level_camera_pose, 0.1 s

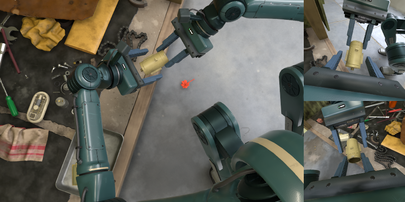R 35 696 266, -67 65 -35, -46 0 89, 39. L -5 704 245, 70 60 38, 47 1 -88, 72. Camera 1148, 0 98 20, 100 0 0
R509674317433565465454500589039 L499676311570560538547501412072

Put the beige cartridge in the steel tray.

R509674317433565465454500589029 L498676311570560538547501412032
